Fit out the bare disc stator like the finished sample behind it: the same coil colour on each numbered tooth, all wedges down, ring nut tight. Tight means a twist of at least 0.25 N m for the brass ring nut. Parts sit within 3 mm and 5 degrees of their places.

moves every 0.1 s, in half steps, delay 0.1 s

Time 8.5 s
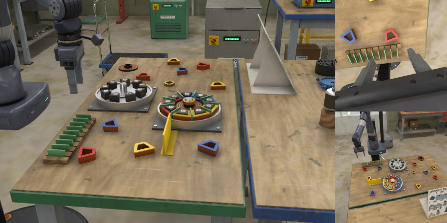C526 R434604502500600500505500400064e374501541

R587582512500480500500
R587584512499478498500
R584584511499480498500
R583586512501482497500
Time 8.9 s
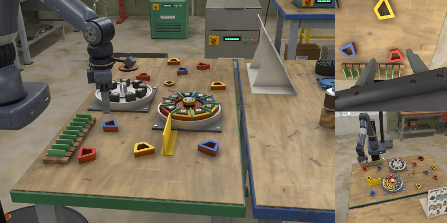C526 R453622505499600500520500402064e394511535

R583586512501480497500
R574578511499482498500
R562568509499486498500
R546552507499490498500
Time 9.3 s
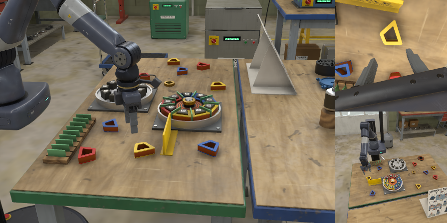C526 R469640507499600500533500406064e411526532

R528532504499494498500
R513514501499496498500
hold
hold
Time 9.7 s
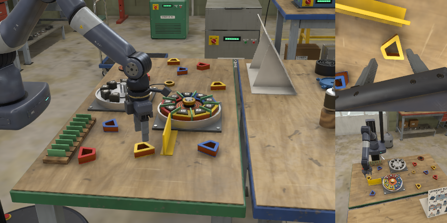C526 R473645508500600500536500407064e415530532

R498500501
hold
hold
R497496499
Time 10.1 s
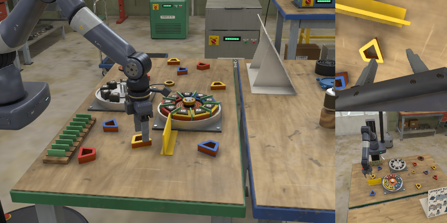C526 R474645508500600500536500407064e415530532

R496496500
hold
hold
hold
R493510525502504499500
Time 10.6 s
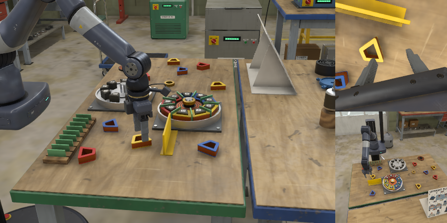C526 R473644508500600500536500407064e414530532

R488520550502506499500
R486524562500508500500
R487522557500508500500
R490522534
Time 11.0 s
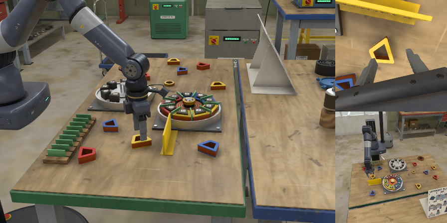C526 R471649518500600500531500405064e416529537

R494524511
R498528501
R500528500
R500518500
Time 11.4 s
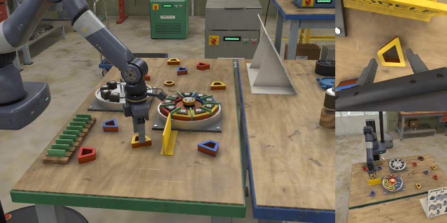C526 R470655521500600500530501405064e418532537

R497508499
hold
R498500501
R498500501500500500479
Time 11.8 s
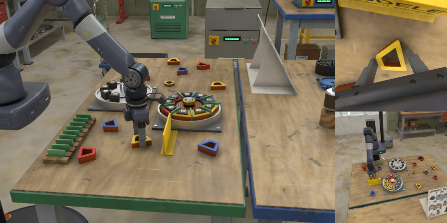C526 R471657521500600500530501405064e419533537

hold
hold
hold
hold
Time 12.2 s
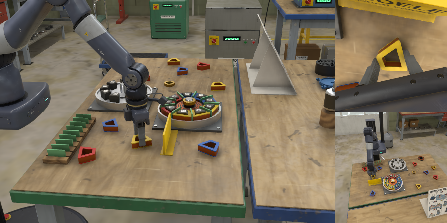C526 R471657521500600500530501405051e419533537

hold
R498500501499500498492
hold
hold
hold
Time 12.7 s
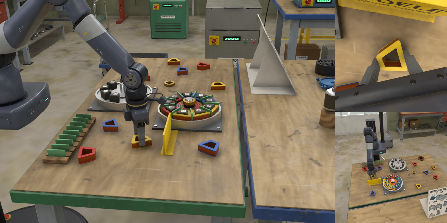C526 R471657521500600500530500405051e419533537

hold
R497492499
R498482505
R493466531500500500500
R486456562
R480456590500498500500
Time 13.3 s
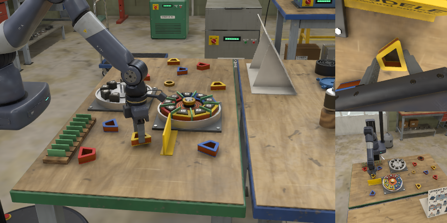C526 R470653526500600500530500405051e416528542

R477462613500496500500
R474466623500496500500
R475470620
R475470620502496499500
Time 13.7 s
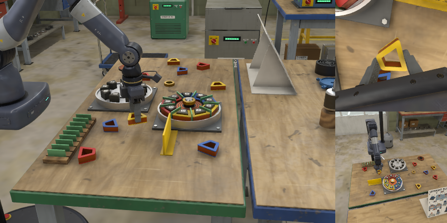C526 R465645550500600499533499405051e410520556

R474470623
R475474620503496501500
R476480622
R478488610500496500500
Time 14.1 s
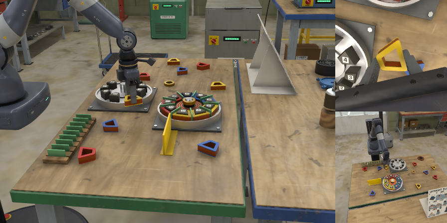C526 R460639577500600500535500406051e405516570

R480496599
R484500573
R491502547
R496502521
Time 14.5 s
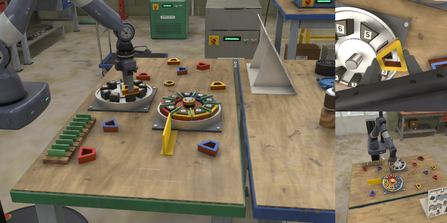C526 R456639596500600499537499407051e403517579

R498500505
hold
hold
hold
hold
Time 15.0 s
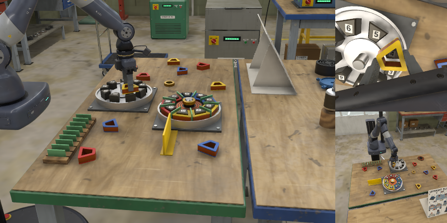C526 R456639598500600500537500407051e403517579

R498496496
hold
R498498496
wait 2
R497502499502498499500
R497506499
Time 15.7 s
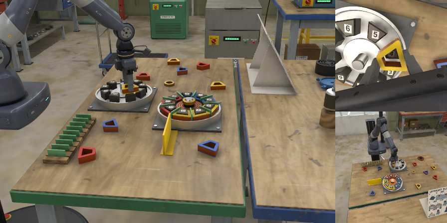C526 R456640598500600500537500407051e403517579

R497512499500498500500
R499518498
R500528500
R499532498
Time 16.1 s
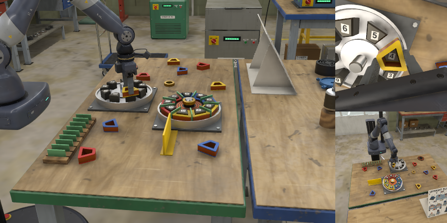C526 R456644598500600500538500407051e406520580

R497530499
R497524499
R497512499
R499502498
